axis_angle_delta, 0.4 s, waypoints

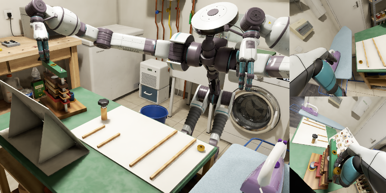R 708 -703 267, 0 0 -100, 69 73 1, 25, tips 21 35 153, 34 81 155, 9 81 155. L 516 252 285, 0 0 -100, -94 -34 0, 119, tips 21 14 152, 30 -130 154, 6 -130 154. Camera 1583 394 684, -78 -44 -44, -50 87 3

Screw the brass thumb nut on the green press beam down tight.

right position: -0.2 0.0 0.1; rotation: 0.00 0.01 -1.00 35.1; gripper: 0.8; thumb: 0.1 1.1 -0.3; index: -0.1 -0.6 -0.2; middle: 0.0 -0.5 -0.3
left position: -0.2 0.0 0.1; rotation: -0.80 -0.59 -0.11 0.1
